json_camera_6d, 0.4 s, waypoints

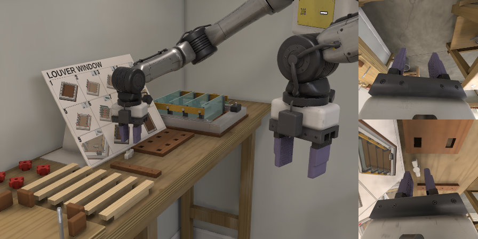R -144 53 1216, 0 96 29, 96 8 -27, 28. L 199 71 674, 0 96 27, 66 20 -73, 52. Base. Camera 453, 0 -96 -28
{"right": {"position": [-0.144, 0.053, 1.216], "rotation": [0.280, -0.276, 0.920, 0.960, 0.076, -0.269], "gripper": 0.028}, "left": {"position": [0.199, 0.071, 0.674], "rotation": [0.755, -0.180, 0.630, 0.656, 0.205, -0.727], "gripper": 0.052}, "base": [0.000, 0.000, 0.000]}

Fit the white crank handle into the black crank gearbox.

{"right": {"position": [-0.150, 0.095, 1.226], "rotation": [0.266, -0.274, 0.924, 0.964, 0.076, -0.255], "gripper": 0.038}, "left": {"position": [0.199, 0.071, 0.674], "rotation": [0.755, -0.180, 0.630, 0.656, 0.205, -0.727], "gripper": 0.052}, "base": [0.000, 0.000, 0.000]}
